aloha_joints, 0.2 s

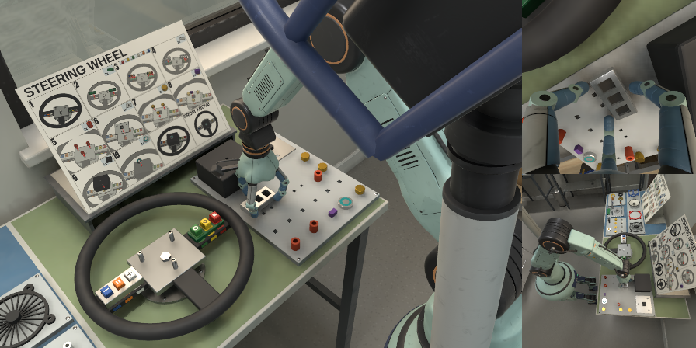R joints 8 30 106 3 36 54, 462 -65 24, 0 1 -100, 43 -90 0, 67, tips 0 -42 147, 36 21 146, -36 21 147. Torso joints 255. Base. Camera -84 494 823, 51 -53 -68, -75 -66 -5
[0.138, 0.520, 1.841, 0.048, 0.623, 0.951, 0.47, 0.000, -0.042, 0.147, 0.036, 0.021, 0.146, -0.036, 0.021, 0.147, 0.255, 0.000, 0.000, 0.000]

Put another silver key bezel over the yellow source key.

[0.137, 0.528, 1.842, 0.048, 0.615, 0.950, 0.48, 0.000, -0.042, 0.147, 0.037, 0.021, 0.146, -0.037, 0.021, 0.147, 0.255, 0.000, 0.000, 0.000]
